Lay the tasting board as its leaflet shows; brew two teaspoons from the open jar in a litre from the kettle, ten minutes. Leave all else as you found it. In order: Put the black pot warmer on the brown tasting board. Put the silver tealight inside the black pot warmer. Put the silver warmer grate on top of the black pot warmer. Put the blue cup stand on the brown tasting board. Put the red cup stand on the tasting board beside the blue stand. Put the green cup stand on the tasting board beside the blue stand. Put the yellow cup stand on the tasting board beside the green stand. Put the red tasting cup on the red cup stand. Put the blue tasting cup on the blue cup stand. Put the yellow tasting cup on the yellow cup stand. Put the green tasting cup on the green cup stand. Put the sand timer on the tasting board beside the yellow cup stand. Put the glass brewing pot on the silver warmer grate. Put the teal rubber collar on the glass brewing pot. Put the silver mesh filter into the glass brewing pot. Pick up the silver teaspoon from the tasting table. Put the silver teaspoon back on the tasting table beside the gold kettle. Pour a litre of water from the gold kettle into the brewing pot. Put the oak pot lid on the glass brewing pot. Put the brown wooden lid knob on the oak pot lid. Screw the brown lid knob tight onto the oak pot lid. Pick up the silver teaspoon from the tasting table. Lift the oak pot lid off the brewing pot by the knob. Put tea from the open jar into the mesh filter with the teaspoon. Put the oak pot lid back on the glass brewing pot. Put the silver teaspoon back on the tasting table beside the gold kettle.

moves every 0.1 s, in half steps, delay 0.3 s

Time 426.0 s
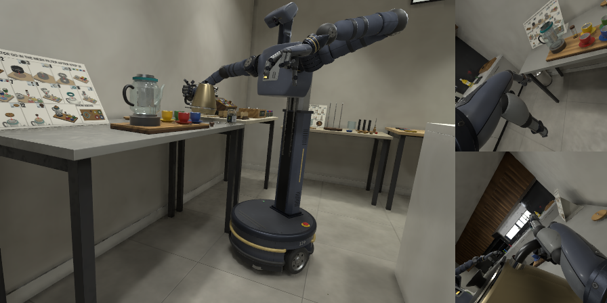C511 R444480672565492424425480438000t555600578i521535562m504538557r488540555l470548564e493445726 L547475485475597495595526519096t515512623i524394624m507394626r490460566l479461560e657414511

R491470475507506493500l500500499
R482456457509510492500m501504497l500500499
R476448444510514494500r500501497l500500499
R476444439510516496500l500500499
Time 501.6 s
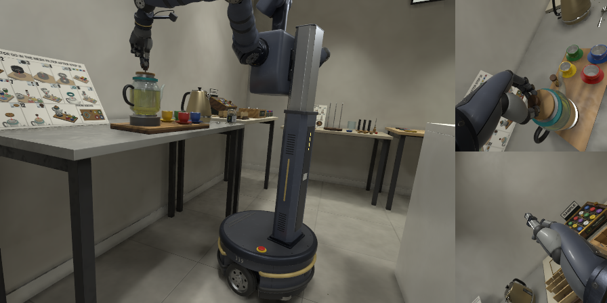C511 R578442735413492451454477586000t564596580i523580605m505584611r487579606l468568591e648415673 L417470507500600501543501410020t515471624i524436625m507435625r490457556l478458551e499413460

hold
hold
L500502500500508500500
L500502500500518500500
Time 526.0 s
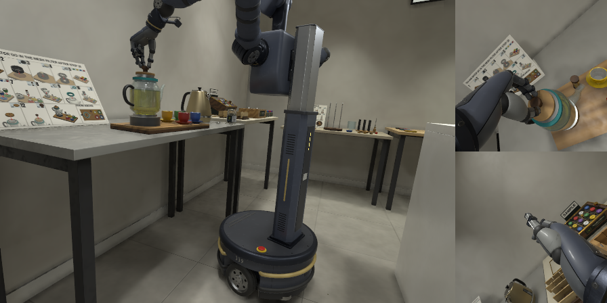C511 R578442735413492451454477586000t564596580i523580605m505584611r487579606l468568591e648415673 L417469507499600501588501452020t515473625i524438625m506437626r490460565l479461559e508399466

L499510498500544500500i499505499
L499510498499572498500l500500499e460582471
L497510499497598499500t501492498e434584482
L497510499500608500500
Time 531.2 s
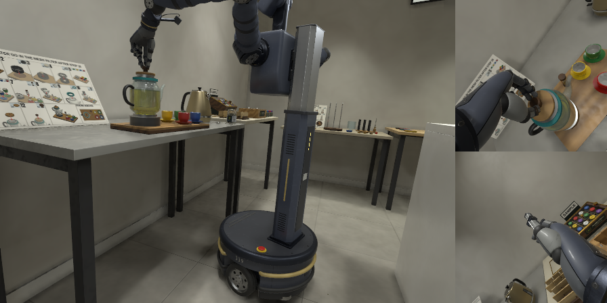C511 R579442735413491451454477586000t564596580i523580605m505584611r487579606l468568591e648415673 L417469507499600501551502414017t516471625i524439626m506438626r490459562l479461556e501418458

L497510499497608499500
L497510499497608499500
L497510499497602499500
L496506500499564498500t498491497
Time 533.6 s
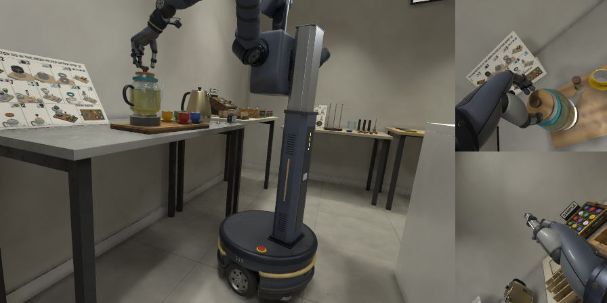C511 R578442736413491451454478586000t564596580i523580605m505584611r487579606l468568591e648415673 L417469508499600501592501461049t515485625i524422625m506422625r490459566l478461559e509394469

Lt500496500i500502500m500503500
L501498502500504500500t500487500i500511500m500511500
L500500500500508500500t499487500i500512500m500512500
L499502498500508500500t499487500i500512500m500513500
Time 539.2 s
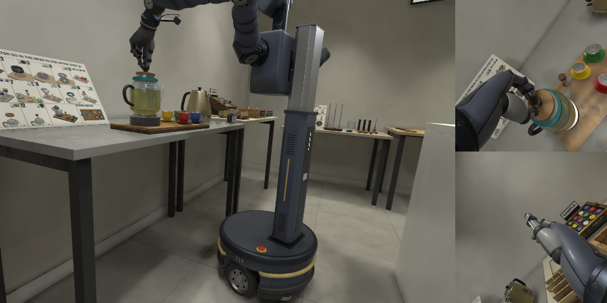C511 R579442735413491451454477586000t564596580i523580605m505584611r487579606l468568591e648415673 L417469508499600501559502419018t516470624i523436624m506437625r490460563l479461557e505414458

L500506500499610498500t499497499r500499499l500499499
L499506498499610498500
L499506498497600499500
L500504500497562499500
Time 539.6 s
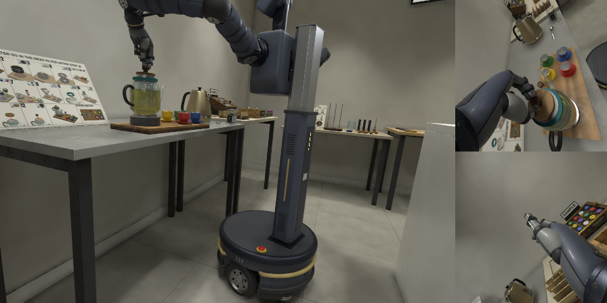C511 R578442735413492451454477586000t564596580i523580605m505584611r487579606l468568591e648415673 L417469508498600501481501402019t515470624i523436624m506437625r490460563l479461557e486429460

L499500498t499498500i500501500m501502500
L499500498499500498500t500499500m500501500
L499500498500492500500t500501500i500499500m500499500
L500500500500480500500t500502500i500497500m499497500
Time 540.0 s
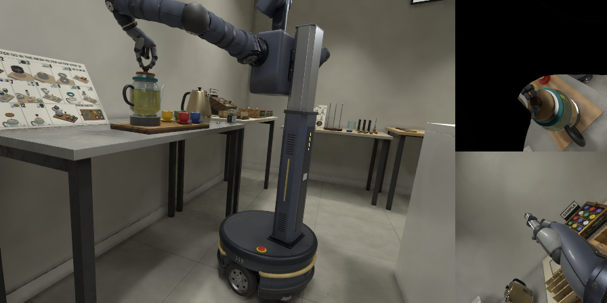C511 R578442735413492451454477586000t564596580i523580605m505584611r487579606l468568591e648415673 L417469508499600502430501428019t515470623i523436624m506437625r490459562l478460556e469437468

L500502500499464498500t500504500i500496500m500496500
L502502499500440500500t500505500i500495500m500495500
L502500499500418500500t500511500i500489500m500488500r500500502l500500501
L502498499502408499500i500491501r500501503l500501503
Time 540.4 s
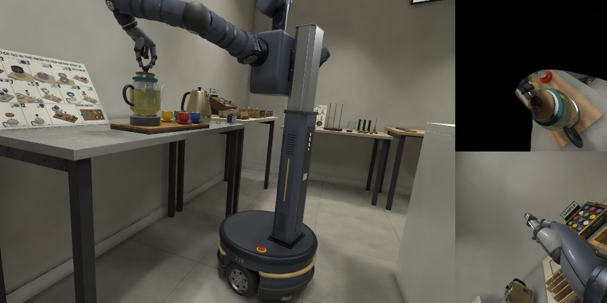C511 R578442735413492451454477586000t564596580i523580605m505584611r487579606l468568591e648415673 L417469508500600501442501418024t515472624i523434624m505434625r490459562l478460556e472435467

L502498499502406499500t500507501i500493501l501501503
L500498500502406499500t500504501m501497501r500500502
L500500500501406502500m501499500r500500501
L500500500501406502500r500500501l500500501
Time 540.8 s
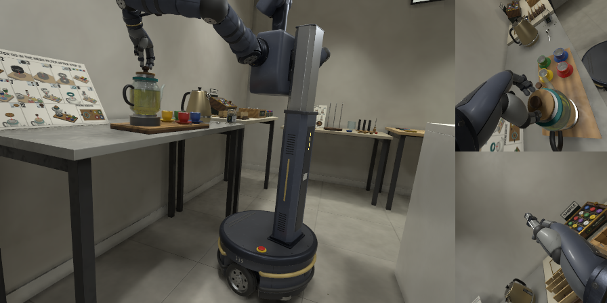C511 R578442735413492451454477586000t564596580i523580605m505584611r487579606l468568591e648415673 L417469508500600501495501400043t515482624i523424625m506424625r490459564l478460558e484429461

L502498499502406499500
L500498500500410500500
L501500502501416502500e533378557
L500500504501444502500
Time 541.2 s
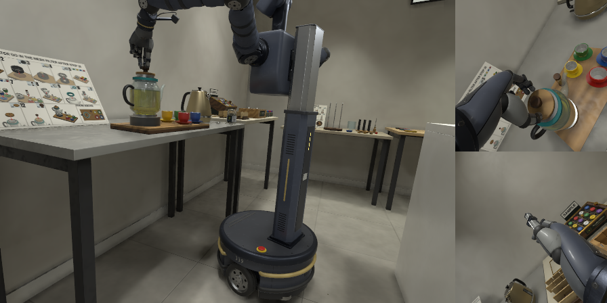C511 R578442735413492451454477586000t564596580i523580605m505584611r487579606l468568591e648415673 L417469507500600501562501421048t515485625i523422625m506422625r490460566l479461559e501418458

L499498503
hold
hold
hold
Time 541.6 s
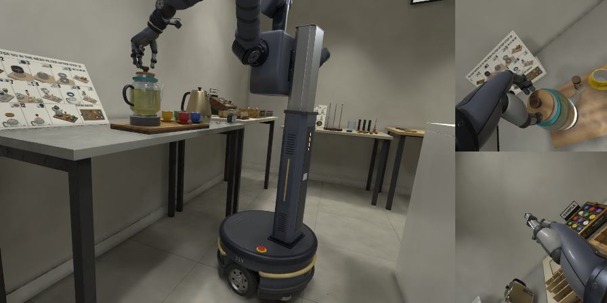C511 R578442735413491451454477586000t564596580i523580605m505584611r487579606l468568591e648415673 L417469508500600501592501461048t515485625i523422625m506422625r490460566l479461560e509396467

hold
L502500503500502500500t500492500i500507500m500506501
L501500502500506500500t500487500i500512500m500511501
L499500498500510500500t500487500i500512500m500512500
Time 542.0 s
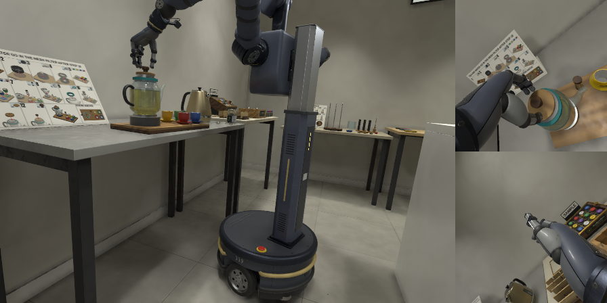C511 R578442735413492451454477586000t564596580i523580605m505584611r487579606l468568591e648415673 L417469507499600501592501461048t515485625i523422625m506422625r490460566l479461560e509396468

L498500497500510500500t500488500i500513500m500513500
L500500500500510500500t500493500i500506500m500506500
L501500502500510500500t501495498i500502499m500501499l500500499
L502504499500512500500t501494497m500500498r500500498l500500498
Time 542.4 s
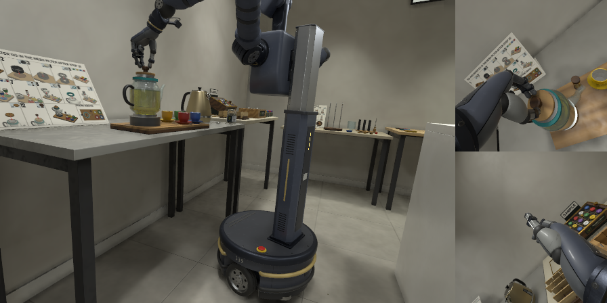C511 R578442735413492451454477586000t564596580i523580605m505584611r487579606l468568591e648415673 L417469507499600501590501456022t515472625i524435626m506435626r490460566l479461560e509399465

L499506498500518500500t501489497i499506499m500507498r500500497l500500497
L499506498500526500500t500491498i499507499
L500508500500538500500r500500498
L500510500497566499500
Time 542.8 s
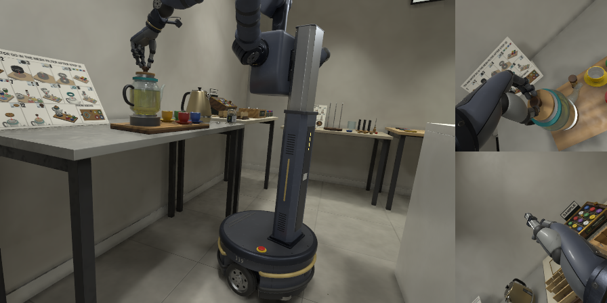C511 R579442735413491451454477586000t564596580i523580605m505584611r487579606l468568591e648415673 L417469508499600501585501447018t515470624i524437625m507436625r490460564l478461558e508404462

L499510498497594499500
L499510498499606498500
L499510498499608498500
L499510498498610501500
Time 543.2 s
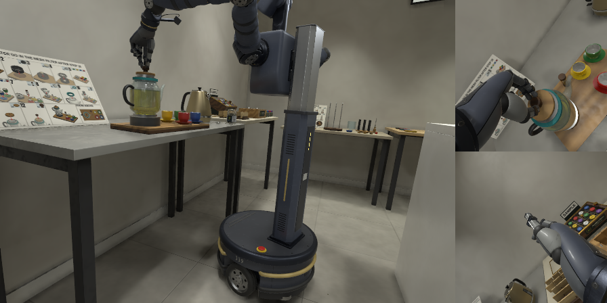C511 R579442735413491451454477586000t564596580i523580605m505584611r487579606l468568591e648415673 L417469508499600501551501414017t515469624i524438626m507437626r490460562l478461557e501420457

L499510498498610501500
R497498499 L499510498497608499500
R499498498 L497508499497602499500
L497506499499564498500
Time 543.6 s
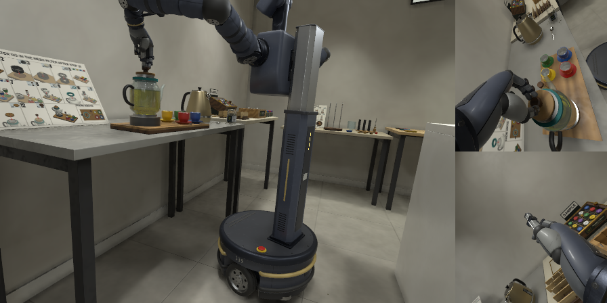C511 R579442735413491451454477586000t564596580i523580605m505584611r487579606l468568591e648415673 L417469508498600502471501404017t515470624i524439626m507438626r490460562l478461557e481432462

L499502498t500493499i500503499m500504499
L501502497497500499500t499498500i500501500m500501500
L501504497497492499500t499501500i500499500m500499500
L499504498499480498500t499503500i500497500m500497500
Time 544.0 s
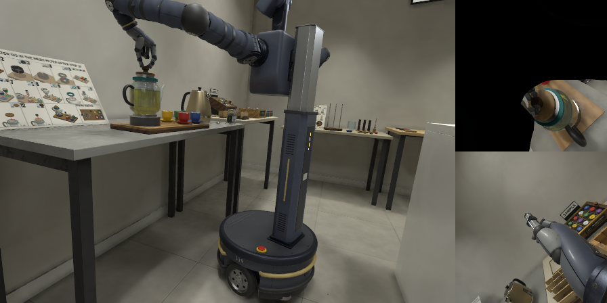C511 R578442735413492451454477586000t564596580i523580605m505584611r487579606l468568591e648415673 L417469508499600502430501429016t516469624i524439626m507438626r490460562l478461557e469437468

L499504498499464498500t499504500i500496500m500496500
L499504498499438498500t500505500i500495500m500495500
L501502497500418500500t500513500i500486500m500487500r500500502l500500501
L502498499502408499500t500513499i499483499m500487499l500500502
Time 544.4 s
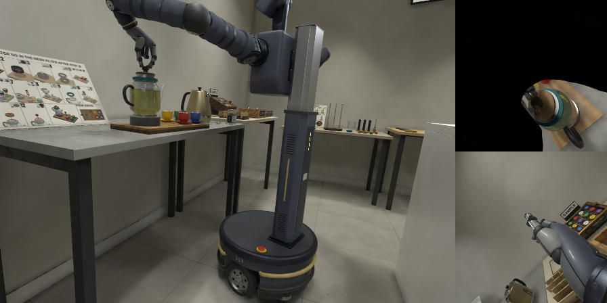C511 R578442735413492451454477586000t564596580i523580605m505584611r487579606l468568591e648415673 L417469508499600501438501421020t515472625i524437626m507436626r490460562l478461557e470436468

L502498499503406501500t500508500i500489500
L500500500501404502500i500497500r500500502l501500502
L500500500502404499500i500502500
L500498500502406499500
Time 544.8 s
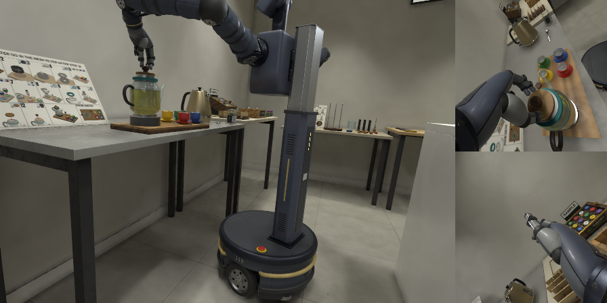C511 R579442735413492451454477586000t564596580i523580605m505584611r487579606l468568591e648415673 L417469507500600501503501400049t515485624i523420625m507422625r490460564l478461558e488428459

L500498500500406500500i500501500e569418511
L500498500501410502500
L501498502501416502500e536378553
L501500502501444502500
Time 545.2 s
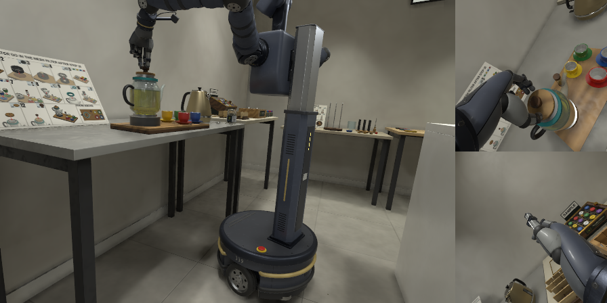C511 R578442735413492451454477586000t564596580i523580605m505584611r487579606l468568591e648415673 L417469507500600501562500421049t515485625i523422625m507421625r491460566l479461559e501420458

L499500503501478502500
hold
L498500497500500500500
hold
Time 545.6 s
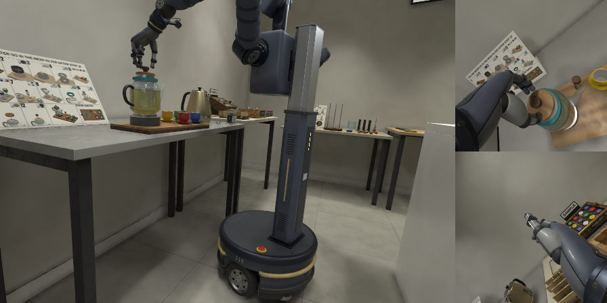C511 R579442735413491451454477586000t564596580i523580605m505584611r487579606l468568591e648415673 L417469508499600501592501461049t515485625i524422625m507421625r491460566l479461559e509397467

Lt500497500i500503500m500502500
L501500502500504500500t500489500i500511500m500510500
L500500500500508500500t500488500i500512500m500512500
L499500498500508500500t500488500i500513500m500512500
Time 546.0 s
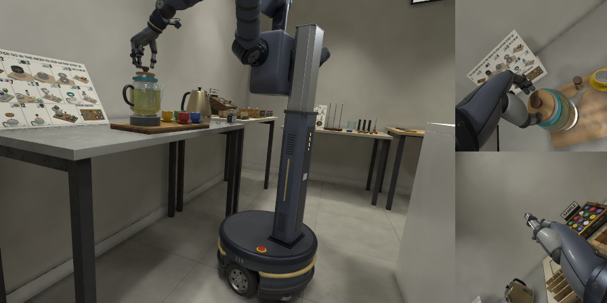C511 R578442735413492451454477586000t564596580i523580605m505584611r487579606l468568591e648415673 L417469508499600501592501462048t515485625i524422625m507421625r491460566l479461559e509396467

L501502497500508500500t500489500i500512500m500512500
L500500500500510500500t500490500i500506500m500510500
L501500502500510500500t500499499i500503499m499500500
L502506499500512500500t501492497i499505498m499501498
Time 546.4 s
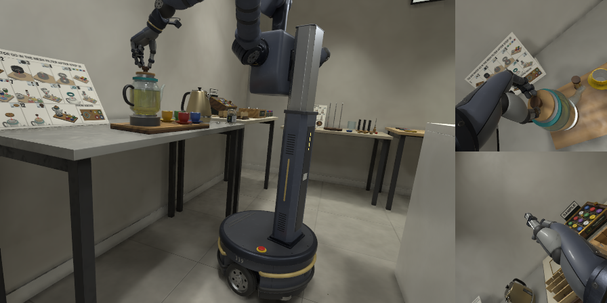C511 R578442735413492451454477586000t564596580i523580605m505584611r487579606l468568591e648415673 L417469507499600501590501456021t515472625i524436626m507436625r491460566l479461559e509400465

L499508498499516498500m500502498r500500498l500500498
L500508500499524498500t501490498i499506499m500504499
L500510500500534500500t500491498m500504499r500500497l500500498
L500510500500558500500l500499498
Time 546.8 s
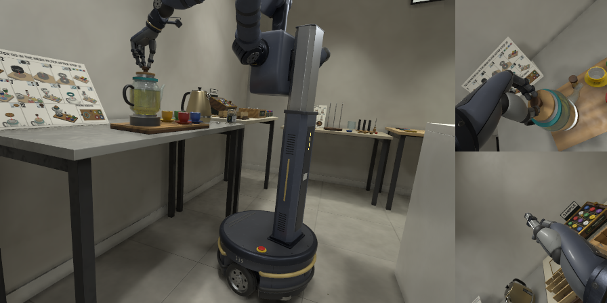C511 R579442735413491451454477586000t564596580i523580605m505584611r487579606l468568591e648415673 L417469508499600501585501448017t516470624i524438626m506437625r491460565l479461559e508405462

L500510500497586499500t498492498
L499510498497604499500
L497510499499610498500
L498510501500610500500
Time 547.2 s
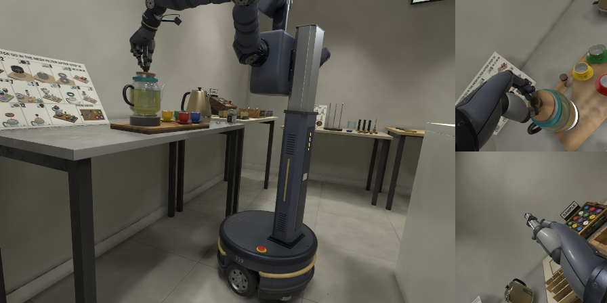C511 R579442735413491451454477586000t564596580i523580605m505584611r487579606l468568591e648415673 L417469508499600501556502417017t517470625i524439626m506438625r491460562l479460556e502420457

L498510501498610501500
L499510498497610499500
L499510498497608499500
L497508499497576499500
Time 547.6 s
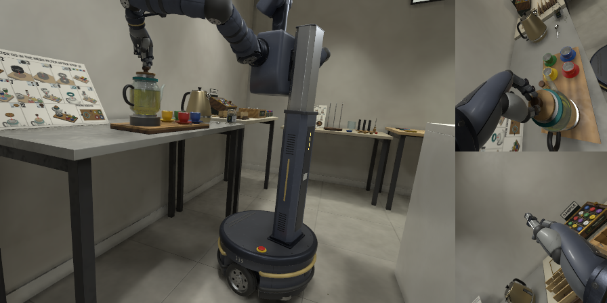C511 R579442735413491451454477586000t564596580i523580605m505584611r487579606l468568591e648415673 L417469508498600502487502401017t517470625i524439626m506438625r491460562l479460556e487429459

L496504498499532498500t497493498
R497498499 L500502496499506498500t499497499i500502499m500501499
R499498498 L499504498499494498500t501500500i500499500m500500499
L498504501499482498500t502502500i500497500m500498500
